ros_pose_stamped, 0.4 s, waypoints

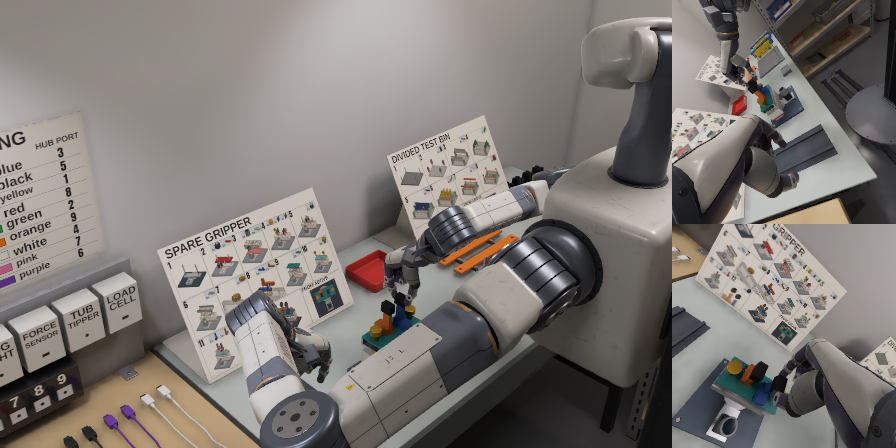R 480 -14 175, 0 0 -100, 100 0 0, 11, tips 15 27 124, 15 61 125, 6 44 71, -10 40 63, -21 40 57. L 416 297 169, 0 0 -100, -9 100 0, 25, tips 15 -19 124, 15 -74 125, 6 -44 74, -10 -40 66, -21 -39 60. Base. Camera -325 947 1059, 63 -60 -50, -69 -72 0
right_pose: {position: {x: 0.4805, y: -0.0137, z: 0.1747}, orientation: {x: -0.706, y: -0.708, z: 0.001, w: 0.001}}
right_gripper: {position: 0.0105}
right_thumb: {thumb_x: 0.0151, thumb_y: 0.0268, thumb_z: 0.1243}
right_index: {index_x: 0.0154, index_y: 0.0610, index_z: 0.1255}
right_middle: {middle_x: 0.0063, middle_y: 0.0437, middle_z: 0.0712}
right_ring: {ring_x: -0.0101, ring_y: 0.0404, ring_z: 0.0632}
right_little: {little_x: -0.0211, little_y: 0.0399, little_z: 0.0568}
left_pose: {position: {x: 0.4157, y: 0.2967, z: 0.1686}, orientation: {x: -0.043, y: 0.999, z: 0.000, w: 0.001}}
left_gripper: {position: 0.0248}
left_thumb: {thumb_x: 0.0151, thumb_y: -0.0192, thumb_z: 0.1241}
left_index: {index_x: 0.0152, index_y: -0.0744, index_z: 0.1252}
left_middle: {middle_x: 0.0063, middle_y: -0.0436, middle_z: 0.0742}
left_ring: {ring_x: -0.0097, ring_y: -0.0404, ring_z: 0.0664}
left_little: {little_x: -0.0214, little_y: -0.0389, little_z: 0.0600}
base: {forward: 0.0000, left: 0.0000, turn_left: 0.000}

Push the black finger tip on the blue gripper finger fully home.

right_pose: {position: {x: 0.4799, y: -0.0163, z: 0.1738}, orientation: {x: -0.706, y: -0.708, z: 0.001, w: 0.001}}
right_gripper: {position: 0.0000}
right_thumb: {thumb_x: 0.0171, thumb_y: 0.0492, thumb_z: 0.1175}
right_index: {index_x: 0.0194, index_y: 0.0399, index_z: 0.1174}
right_middle: {middle_x: 0.0063, middle_y: 0.0437, middle_z: 0.0672}
right_ring: {ring_x: -0.0100, ring_y: 0.0405, ring_z: 0.0593}
right_little: {little_x: -0.0210, little_y: 0.0401, little_z: 0.0540}
left_pose: {position: {x: 0.4156, y: 0.2967, z: 0.1687}, orientation: {x: -0.043, y: 0.999, z: -0.001, w: 0.001}}
left_gripper: {position: 0.0246}
left_thumb: {thumb_x: 0.0152, thumb_y: -0.0188, thumb_z: 0.1241}
left_index: {index_x: 0.0152, index_y: -0.0744, index_z: 0.1251}
left_middle: {middle_x: 0.0062, middle_y: -0.0437, middle_z: 0.0737}
left_ring: {ring_x: -0.0098, ring_y: -0.0405, ring_z: 0.0659}
left_little: {little_x: -0.0215, little_y: -0.0387, little_z: 0.0593}
